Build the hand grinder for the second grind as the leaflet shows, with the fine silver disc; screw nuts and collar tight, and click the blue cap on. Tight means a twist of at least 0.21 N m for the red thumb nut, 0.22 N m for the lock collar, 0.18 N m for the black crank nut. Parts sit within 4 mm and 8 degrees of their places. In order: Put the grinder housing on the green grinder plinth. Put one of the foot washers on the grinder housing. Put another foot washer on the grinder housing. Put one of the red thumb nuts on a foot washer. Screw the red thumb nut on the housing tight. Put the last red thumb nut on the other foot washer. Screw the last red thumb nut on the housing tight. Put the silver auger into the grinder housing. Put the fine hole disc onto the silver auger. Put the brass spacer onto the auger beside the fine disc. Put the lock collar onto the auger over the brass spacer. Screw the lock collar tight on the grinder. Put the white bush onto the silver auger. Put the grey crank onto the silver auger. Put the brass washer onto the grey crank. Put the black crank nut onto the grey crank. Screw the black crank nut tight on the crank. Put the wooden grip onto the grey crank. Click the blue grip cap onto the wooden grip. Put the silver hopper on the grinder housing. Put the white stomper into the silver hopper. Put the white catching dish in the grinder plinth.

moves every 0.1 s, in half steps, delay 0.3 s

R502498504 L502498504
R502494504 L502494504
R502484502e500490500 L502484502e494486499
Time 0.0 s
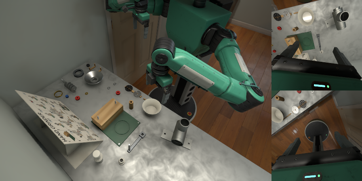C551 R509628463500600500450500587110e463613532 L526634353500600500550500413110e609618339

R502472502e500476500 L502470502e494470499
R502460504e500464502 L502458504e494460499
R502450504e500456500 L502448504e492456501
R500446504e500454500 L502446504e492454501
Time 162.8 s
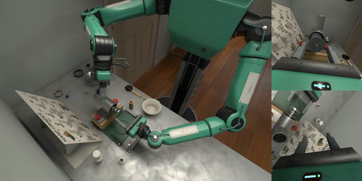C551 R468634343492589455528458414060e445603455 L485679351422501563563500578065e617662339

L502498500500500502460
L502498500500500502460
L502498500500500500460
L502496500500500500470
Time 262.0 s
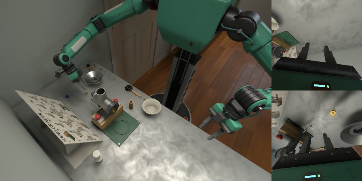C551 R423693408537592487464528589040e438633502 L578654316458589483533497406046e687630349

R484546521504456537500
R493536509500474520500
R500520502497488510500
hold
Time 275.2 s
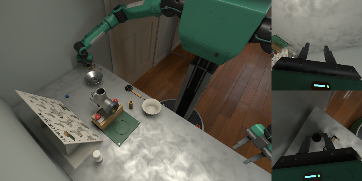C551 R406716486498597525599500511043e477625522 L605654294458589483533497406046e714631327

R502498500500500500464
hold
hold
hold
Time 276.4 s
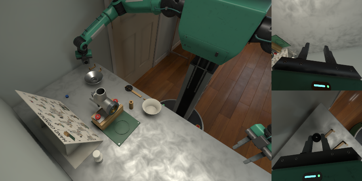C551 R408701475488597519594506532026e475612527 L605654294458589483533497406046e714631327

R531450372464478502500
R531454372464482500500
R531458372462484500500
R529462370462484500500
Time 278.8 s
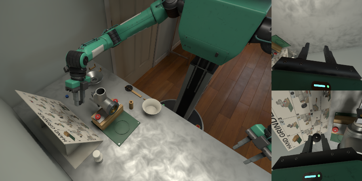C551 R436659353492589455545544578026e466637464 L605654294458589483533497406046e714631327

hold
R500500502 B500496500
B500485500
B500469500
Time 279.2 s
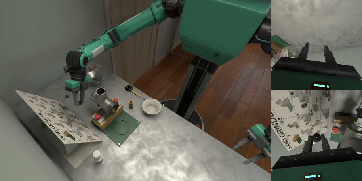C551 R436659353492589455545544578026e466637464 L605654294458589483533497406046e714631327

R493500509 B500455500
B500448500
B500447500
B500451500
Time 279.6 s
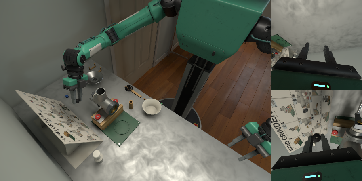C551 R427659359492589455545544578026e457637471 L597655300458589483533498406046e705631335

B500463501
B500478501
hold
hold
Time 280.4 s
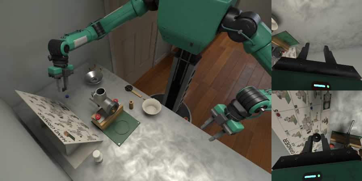C551 R410659373492589455545544578026e439637484 L579654315458589483533498406046e688630349

hold
hold
hold
R502498502
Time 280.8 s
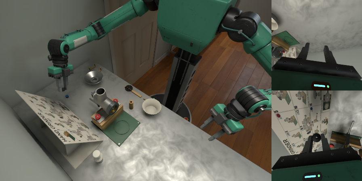C551 R409659374493589455545544578026e439637485 L578654315458589483533497406046e688631349

R507502507495494491500
R521508516487480473500
R539518532478468458500
R553526551467462449500
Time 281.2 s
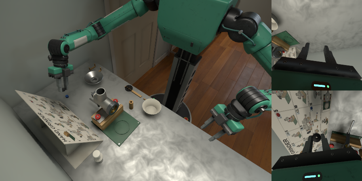C551 R410660374495588454545543578026e440637485 L579654315458589483533497406046e688631349

R562536562457466444500
R564546565452474439500
R563554554452482439500
R557558534455490443500
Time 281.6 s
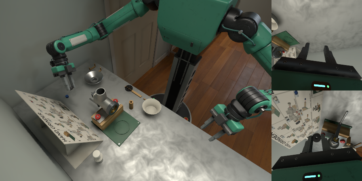C551 R420665383537570439541546579026e445645496 L579654315458589483533497406046e688631349

R551550511466494456500
R543528494480494474500
R531510489493494489500
hold
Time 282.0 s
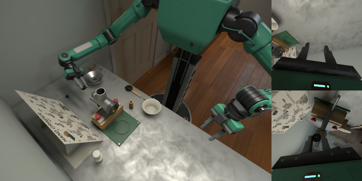C551 R432677391564528428554551567026e459660501 L579654315458589483533497406046e688631349

R504498500500498500500
hold
hold
R508496499
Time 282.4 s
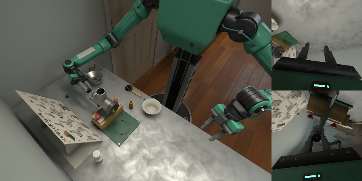C551 R436678389567522429554550567026e461662498 L579654315458589483533497406046e688631349

R517492496
R519494492
R517496492500498500500
R515498491
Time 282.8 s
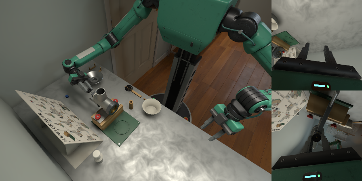C551 R437678389567522429554550568026e461662498 L579654315458589483533497406046e688631349

R515498491
R511498495
hold
hold
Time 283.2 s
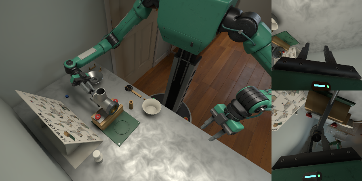C551 R440677387568523430554550568026e462663498 L579654315458589483533497406046e688631349

hold
hold
hold
R500498504
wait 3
R508498497
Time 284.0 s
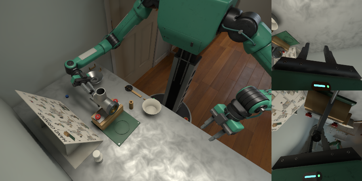C551 R441677386568523430554550568026e462664498 L579654315458589483533497406046e688631349

R513498493
R511498495
hold
hold
R504498500527510470500
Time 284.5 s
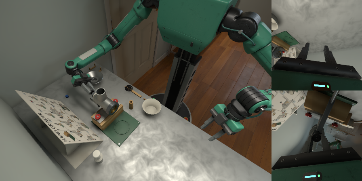C551 R442677385568523430554550568026e462664497 L579654315458589483533497406046e688631349

R504496500556518441500
R504496500567522430500
R504496500567524430500
R504498500567526428500
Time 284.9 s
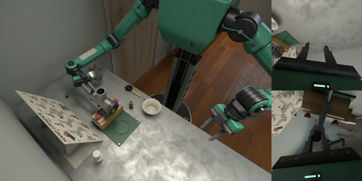C551 R442677385568523430566523572026e461663498 L579654315458589483533497406046e688631349

R504498502567526428500
R504498504567526430500
R504498504569524430500
R506498505569524428500
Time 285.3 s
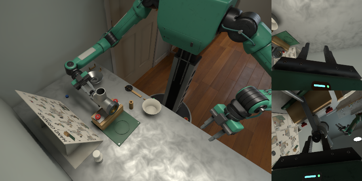C551 R442677384568522430570453554027e458660499 L579654315458589483533497406046e688631349

R505496507565522434500
R505496507540514458500
hold
hold
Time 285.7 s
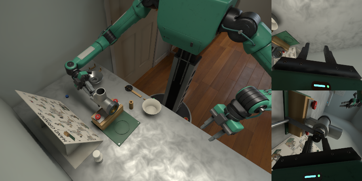C551 R442678384567522429539408508027e456657502 L578654315458589483533497406046e688631349

hold
R505496507500498500517
hold
hold
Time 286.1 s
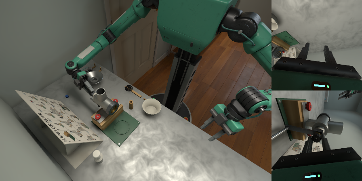C551 R442678384567523429533406501027e455657502 L579654315458589483533497406046e688630349

hold
R500500500485496515500
R500500500457486544500
R502498500439478566500e509512489
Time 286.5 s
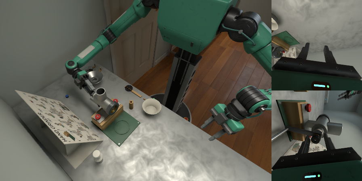C551 R442677385567523430533406501044e455656503 L579654315458589483533497406046e688631349

R502496500433476572500
R502498502431476572500
R500498502431478572500
R502498502431478572500
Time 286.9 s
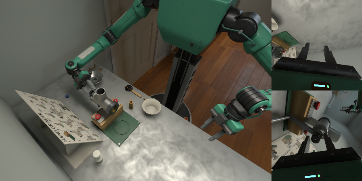C551 R442677385568523430564435541044e457659501 L579654315458589483533497406046e688631349

R502498502430476574500
R502500502430476574500
R500498502433478572500
R502498502433478572500
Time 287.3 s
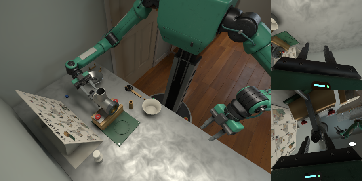C551 R443677385568522430571504570044e461663499 L579654315458589483533497406046e688631349

R502498502430476574500
R500498502430476574500
R500498500431476572500e505504486
R500498502433476572500
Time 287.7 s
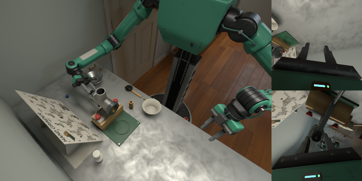C551 R443677385567523430539570560044e464666496 L579654315458589483533497406046e688631349

R500498502432476574500
R500498502431478572500
R502498500431478572500
R502498502430476574500
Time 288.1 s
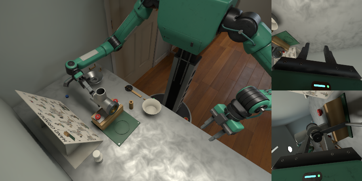C551 R442677385567523430484597517044e466667494 L579654315458589483533497406046e688631349

R502498502432476574500
R500498502430478574500
R500498502431478572500
R500498502433476572500
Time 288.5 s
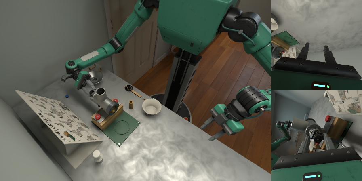C551 R442677385567523430439570464044e469669492 L579654315458589483533497406046e688631349

R500498500432476574500
R500500500430478574500
R502500502431478572500
R502498504446482555500
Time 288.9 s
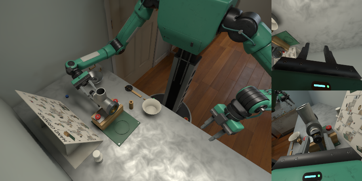C551 R442677385567523430427504431044e470670489 L579654315458589483533497406046e688631349

R502498502475490528500
R500498502493498507500
hold
R500498502500500500460
